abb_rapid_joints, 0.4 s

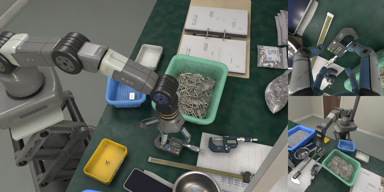R joints 48 70 42 -2 61 -77, 395 -422 84, 7 -11 -99, 86 50 0, 70, tips 0 -42 123, 42 0 123, 0 42 123, -42 0 123. Torso joints 205. Camera 149 -791 863, 24 58 -78, 88 -47 -7
MoveAbsJ [47.9,69.6,42.0,-1.5,60.9,-77.5], vmax, fine, tool0;
g_MoveTo 70.2;
Set_thumb [0.0,-42.0,123.3];
Set_index [42.1,0.0,122.9];
Set_middle [0.0,41.6,122.9];
Set_ring [-41.9,0.0,123.1];
Set_torso [205.0];

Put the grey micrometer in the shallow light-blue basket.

MoveAbsJ [47.5,76.1,37.3,-1.1,58.2,-83.5], vmax, fine, tool0;
g_MoveTo 70.9;
Set_thumb [0.0,-42.6,123.2];
Set_index [42.4,0.0,122.9];
Set_middle [0.0,42.0,122.9];
Set_ring [-41.9,0.0,123.2];
